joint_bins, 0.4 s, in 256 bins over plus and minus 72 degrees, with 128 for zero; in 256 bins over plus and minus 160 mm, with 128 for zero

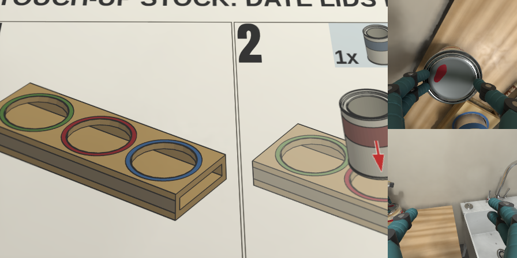R joints 41 57 15 130 61 -82 113, 498 -276 362, 88 33 -34, 35 -94 1, 112, tips 0 -65 145, 12 64 146, -12 64 147. L joints 92 39 -63 55 -95 97 -88, 602 172 140, 0 -1 -100, -55 -84 1, 68, tips 0 42 146, 12 -43 147, -12 -44 147. Torso joints 481. Base. Head 28 22. Camera 190 44 214, 82 44 -37, 47 -88 0

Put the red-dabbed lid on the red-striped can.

128 128 128 128 128 128 128 226 128 128 128 128 128 128 128 128 128 128 127 128 127 128 127 128 136 128 129 128 128 126 127 128 126 128 128 128 128 128 128 128
